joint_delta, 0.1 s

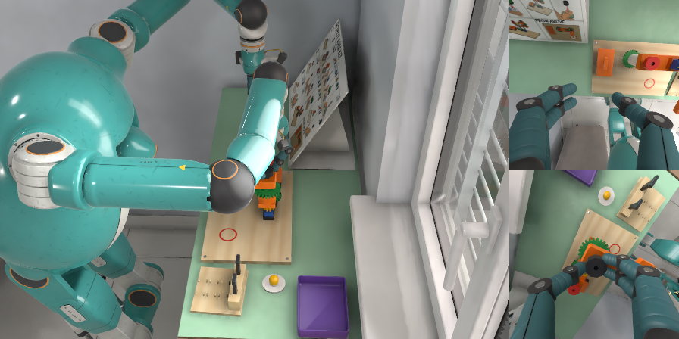R joints 105 32 -66 93 92 -98 -126, 442 23 233, -4 -2 -100, -87 -49 4, 21, tips 0 -19 144, 12 20 146, -12 19 146. L joints 91 87 -59 124 -78 92 -30, 397 269 261, 0 0 -100, 0 -100 0, 50, tips 0 34 145, 12 -33 146, -12 -33 146. Torso joints 439. Base. Camera 494 -1020 1114, -6 76 -65, 100 6 -3

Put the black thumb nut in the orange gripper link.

R497499499501497502500485t500524489i500479492m500478491 L500500500500500500500501t500501500m500500500 B500500500
